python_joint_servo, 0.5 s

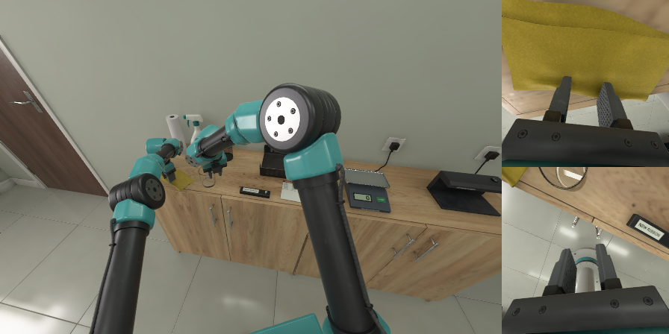R joints -26 42 99 -35 40 40, 663 -12 180, 23 4 -97, 19 -98 0, 30. L joints -4 75 35 -20 73 -41, 854 225 30, -1 -1 -100, -78 -63 1, 38. Camera 52 -20 711, 74 -18 -65, -24 -97 0
right.servo_j([-0.458, 0.740, 1.725, -0.609, 0.694, 0.706])
right.gripper.move(0.030)
left.servo_j([-0.064, 1.315, 0.602, -0.356, 1.276, -0.708])
left.gripper.move(0.038)

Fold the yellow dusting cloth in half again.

right.servo_j([-0.458, 0.740, 1.724, -0.609, 0.694, 0.705])
left.servo_j([-0.059, 1.345, 0.593, -0.360, 1.254, -0.692])
